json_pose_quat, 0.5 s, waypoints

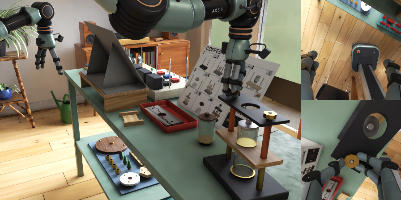R 472 -551 243, 0 1 -100, -100 -8 0, 19, tips 0 -19 145, 12 19 146, -12 16 145. L 390 239 193, 0 0 -100, 0 -100 0, 126, tips 0 75 145, 12 -74 147, -12 -74 147. Base. Camera -305 -888 525, 72 60 -36, 64 -77 0
{"right": {"position": [0.472, -0.551, 0.243], "rotation": [0.001, -0.734, 0.679, 0.003], "gripper": 0.019, "thumb": [0.000, -0.019, 0.145], "index": [0.012, 0.019, 0.146], "middle": [-0.012, 0.016, 0.145]}, "left": {"position": [0.390, 0.239, 0.193], "rotation": [0.001, -1.000, 0.000, 0.001], "gripper": 0.126, "thumb": [0.000, 0.075, 0.145], "index": [0.012, -0.074, 0.147], "middle": [-0.012, -0.074, 0.147]}, "base": [0.000, 0.000, 0.000]}

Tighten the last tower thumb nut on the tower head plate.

{"right": {"position": [0.472, -0.552, 0.243], "rotation": [0.001, -0.735, 0.678, 0.003], "gripper": 0.038, "thumb": [0.000, -0.031, 0.145], "index": [0.012, 0.029, 0.146], "middle": [-0.012, 0.030, 0.146]}, "left": {"position": [0.390, 0.238, 0.193]}, "base": [0.000, 0.001, 0.000]}
